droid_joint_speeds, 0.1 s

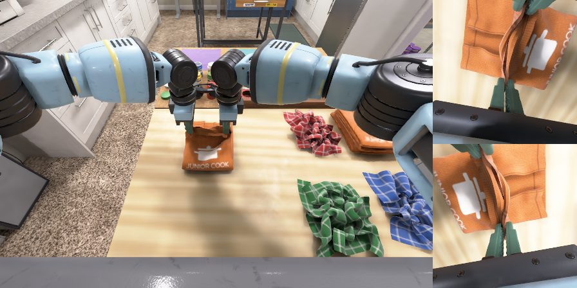R joints 120 8 -104 67 97 -78 -32, 590 -32 846, 0 0 -100, 100 0 0, 7. L joints 123 17 -107 75 98 -76 -33, 588 88 848, 1 0 -100, -100 0 -1, 5. Torso joints 381. Base. Head 0 53. Camera 198 0 1275, 61 0 -80, 0 -100 0

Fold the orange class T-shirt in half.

[-0.13, -0.16, -0.04, -0.44, -0.06, 0.11, -0.25, 0.93, -0.15, -0.15, -0.01, -0.38, -0.11, 0.12, -0.20, 0.98, 0.002, 0.000, 0.000, 0.00, 0.00, 0.00]
